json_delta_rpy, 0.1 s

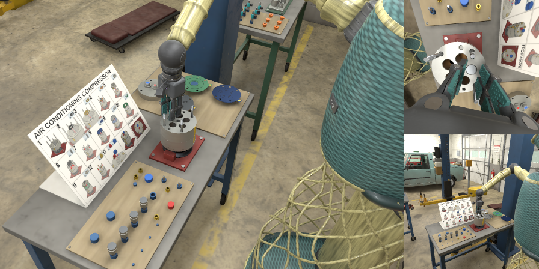R 656 -201 170, 0 1 -100, 74 -67 0, 29. Camera 567 762 991, -2 -72 -69, -100 -4 7

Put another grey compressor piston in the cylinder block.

{"arm": {"position": {"x": 0.1, "y": 9.3, "z": 18.0}}}
